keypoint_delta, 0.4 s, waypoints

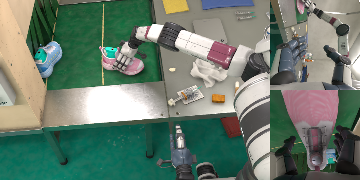R -150 1271 1207, -46 88 14, -29 0 -96, 114, tips 0 -67 145, 23 65 147, 0 65 147, -23 64 147. L 100 1125 654, -6 0 100, 0 -100 0, 50, tips 0 35 145, 23 -33 147, 0 -33 147, -23 -33 147. Camera 1322, -5 79 62, 100 6 0

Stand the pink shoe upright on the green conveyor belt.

R517467495502499504499499495t500500500i500500500m500500500r500500500 L500500500500495500500504500t500500500i500500500m500500500r500500500
